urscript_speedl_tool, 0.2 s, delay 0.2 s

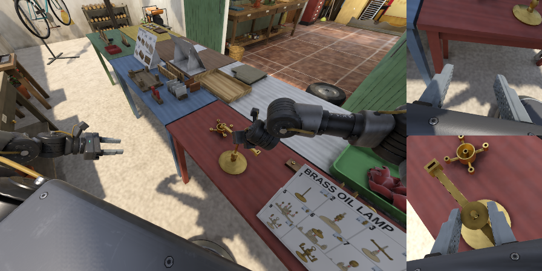R 158 495 424, -9 77 63, 99 0 14, 35. L -369 526 398, 72 57 40, 49 0 -87, 56. Base. Camera 706, 0 75 66, 100 0 0

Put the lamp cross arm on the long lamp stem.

speedl(in_tool([-0.039, -0.001, 0.043, 0.00, 0.00, 0.00]), a=5) # right
rq_move(254) # right
speedl(in_tool([0.000, 0.000, 0.000, 0.00, 0.00, 0.00]), a=5) # left
rq_move(126) # left
set_base([0.000, 0.000, 0.00])
